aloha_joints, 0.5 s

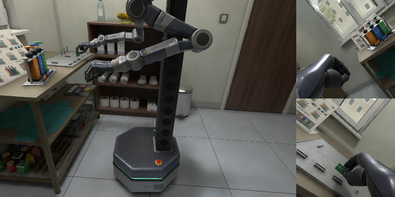R joints 82 49 -87 67 85 -14 -38, 584 -476 816, 48 -3 -88, 88 -4 48, 0, tips 19 58 117, 21 71 127, 3 68 126, -10 38 59, -22 37 54. L joints -14 -64 24 128 -40 8 61, 306 270 881, 58 -2 -82, -82 2 -58, 0, tips 14 -48 123, 21 -55 125, 4 -51 125, -13 -51 122, -28 -53 109. Torso joints 576. Base. Camera 74 1094 1199, -5 -89 -45, -100 3 5
[-0.242, -1.108, 0.416, 2.235, -0.707, 0.143, 1.063, 0.00, 0.014, -0.048, 0.123, 0.021, -0.055, 0.125, 0.004, -0.051, 0.125, -0.013, -0.051, 0.122, -0.028, -0.053, 0.109, 1.430, 0.856, -1.526, 1.166, 1.483, -0.236, -0.656, 0.00, 0.019, 0.058, 0.117, 0.021, 0.071, 0.127, 0.003, 0.068, 0.126, -0.010, 0.038, 0.059, -0.022, 0.037, 0.054, 0.576, 0.000, 0.000, 0.000]

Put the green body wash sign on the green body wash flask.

[-0.240, -1.106, 0.414, 2.233, -0.708, 0.145, 1.061, 0.00, 0.016, -0.054, 0.120, 0.020, -0.047, 0.123, 0.004, -0.048, 0.124, -0.013, -0.051, 0.122, -0.028, -0.053, 0.109, 1.324, 0.691, -1.414, 1.353, 0.795, -0.361, -0.171, 0.00, 0.019, 0.057, 0.116, 0.021, 0.067, 0.126, 0.004, 0.066, 0.125, -0.010, 0.038, 0.059, -0.021, 0.037, 0.055, 0.577, 0.000, 0.000, 0.000]
